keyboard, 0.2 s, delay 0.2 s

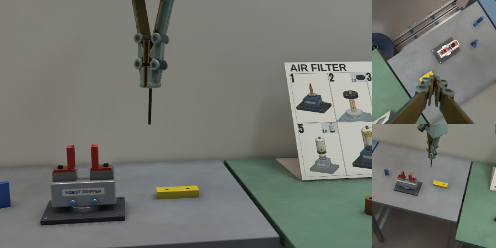R -70 83 890, -4 100 -4, -83 -1 56, 4. Camera 336, 0 20 98, 100 0 0

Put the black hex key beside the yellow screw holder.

> d3 f45 w1 k1 q14 x4
